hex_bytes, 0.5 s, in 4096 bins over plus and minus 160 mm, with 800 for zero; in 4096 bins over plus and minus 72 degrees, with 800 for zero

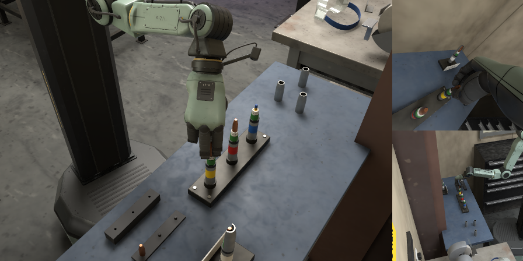R 32 611 573, -1 100 0, -12 0 -99, 8, tips 20 43 148, 30 70 149, 8 71 149, -13 52 67. Base. Camera 767, 0 70 71, 100 0 0

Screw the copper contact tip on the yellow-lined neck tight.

7ED7FD7F7805800428F02800800800800800800800800800800800800800800800
